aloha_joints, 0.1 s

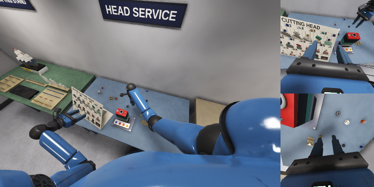R joints -18 26 73 0 -99 109, 568 -59 973, 0 0 -100, 100 -3 0, 32. L joints 42 5 109 56 -99 113, 492 341 1101, 60 -55 -57, -67 -74 0, 64. Torso joints 828. Base. Camera 103 -18 1745, 58 -14 -80, -24 -97 0
[0.733, 0.081, 1.910, 0.971, -1.732, 1.976, 0.68, -0.310, 0.452, 1.282, 0.002, -1.729, 1.908, 0.34, 0.828, 0.000, 0.000, 0.000]

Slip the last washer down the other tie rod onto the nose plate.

[0.733, 0.081, 1.911, 0.971, -1.732, 1.976, 0.68, -0.236, 0.355, 1.332, -0.005, -1.688, 1.589, 0.45, 0.828, 0.000, 0.000, 0.000]
